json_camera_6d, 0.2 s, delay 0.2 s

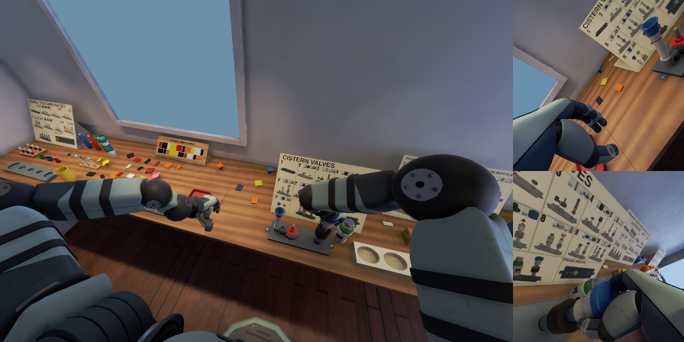R 265 182 630, 0 71 70, 93 -26 27, 33, tips 13 15 104, 18 61 105, 3 61 105, -11 56 102. L -162 162 636, -1 72 70, -36 65 -67, 28, tips 13 -19 105, 20 -59 105, 5 -60 105, -8 -34 55. Base. Head 16 44. Camera 753, 0 -72 -70
{"right": {"position": [0.265, 0.182, 0.630], "rotation": [-0.375, -0.651, 0.660, 0.927, -0.265, 0.266], "gripper": 0.033, "thumb": [0.013, 0.015, 0.104], "index": [0.018, 0.061, 0.105], "middle": [0.003, 0.061, 0.105], "ring": [-0.011, 0.056, 0.102]}, "left": {"position": [-0.162, 0.162, 0.636], "rotation": [0.935, 0.252, -0.251, -0.355, 0.651, -0.670], "gripper": 0.028, "thumb": [0.013, -0.019, 0.105], "index": [0.020, -0.059, 0.105], "middle": [0.005, -0.060, 0.105], "ring": [-0.008, -0.034, 0.055]}, "base": [0.000, 0.000, 0.000], "head": [0.280, 0.767]}

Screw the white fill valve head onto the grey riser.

{"right": {"position": [0.264, 0.183, 0.630], "rotation": [-0.633, -0.537, 0.557, 0.774, -0.442, 0.454], "gripper": 0.049, "thumb": [0.013, 0.007, 0.104], "index": [0.018, 0.071, 0.105], "middle": [0.004, 0.071, 0.105], "ring": [-0.011, 0.067, 0.102]}, "left": {"position": [-0.163, 0.163, 0.636], "rotation": [0.935, 0.252, -0.251, -0.356, 0.651, -0.670], "gripper": 0.028, "thumb": [0.012, -0.019, 0.105], "index": [0.020, -0.059, 0.105], "middle": [0.005, -0.060, 0.105], "ring": [-0.008, -0.034, 0.055]}, "base": [0.000, 0.000, 0.000], "head": [0.279, 0.767]}
